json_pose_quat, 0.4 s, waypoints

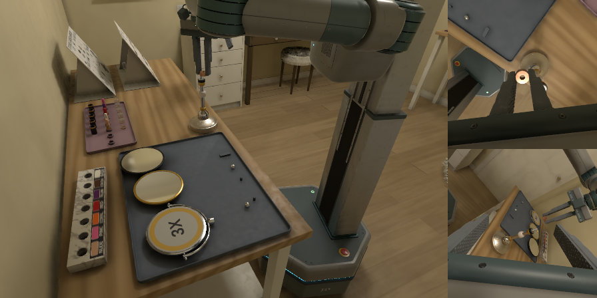R 435 -334 307, -10 94 -33, 61 32 72, 128. L 527 -35 265, -1 0 -100, 87 -50 -1, 24. Base. Camera 561 920 614, -9 -81 -58, -99 11 0
{"right": {"position": [0.435, -0.334, 0.307], "rotation": [0.226, -0.239, -0.781, -0.531], "gripper": 0.128}, "left": {"position": [0.527, -0.035, 0.265], "rotation": [0.002, -0.865, -0.501, 0.003], "gripper": 0.024}, "base": [0.000, 0.000, 0.000]}

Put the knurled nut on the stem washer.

{"left": {"position": [0.532, -0.107, 0.260], "rotation": [-0.004, -0.827, -0.562, 0.004], "gripper": 0.000}}
